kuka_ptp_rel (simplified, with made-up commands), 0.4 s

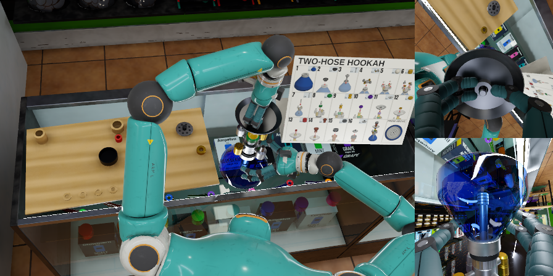R joints 62 56 -52 117 102 -36 -118, 408 32 88, 9 91 -41, -100 8 -2, 88, tips 0 -52 146, 12 59 147, -12 46 147. L joints 140 44 -99 77 -42 96 39, 411 46 294, -4 1 -100, 95 -30 -4, 19, tips 0 19 129, 12 -17 131, -12 -17 130. Torso joints 487. Base. Camera -257 95 1190, 54 6 -84, 22 -97 7

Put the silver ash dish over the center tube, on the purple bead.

R: GRIP(72.5)
L: PTP_REL {A1 -1.34, A2 0.80, A3 -0.30, A4 3.61, A5 -1.01, A6 -3.00, A7 1.22}
L: GRIP(3.8)
L: SET_thumb({thumb_x 0.0, thumb_y 1.1, thumb_z 0.8})
L: SET_index({index_x 0.0, index_y -1.4, index_z 0.3})
L: SET_middle({middle_x 0.0, middle_y -2.7, middle_z 0.4})
